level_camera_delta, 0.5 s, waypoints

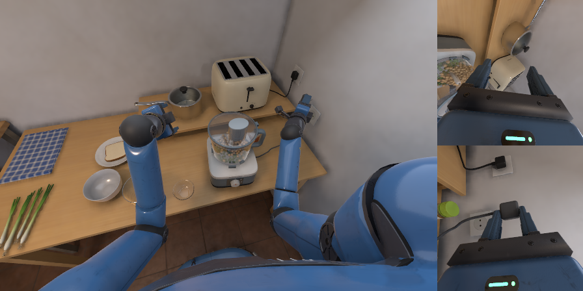R 392 496 633, 51 0 86, 0 -100 0, 39. L -177 425 452, 4 58 81, -38 -74 55, 78. Base. Camera 763, 0 79 61, 100 0 0

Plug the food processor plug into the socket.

R500510500500500500490 L500510500 B500500500
